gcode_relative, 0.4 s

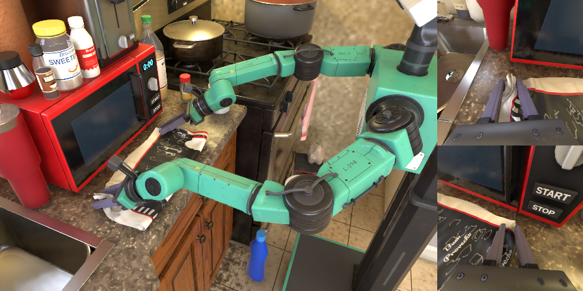R 699 133 18, 76 38 -53, 42 -91 -4, 20. L 686 458 17, 83 4 -56, 15 -98 14, 28. Camera 202 842 622, 31 -72 -62, -92 -39 0

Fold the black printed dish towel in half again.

T1 G91 G1 X-2.8 Y7.5 Z-0.2 A0.2 B0.1 C-0.1 S6.9
T2 G91 G1 X1.3 Y-10.1 Z0.3 A-1.6 B-0.3 C0.1 S12.7
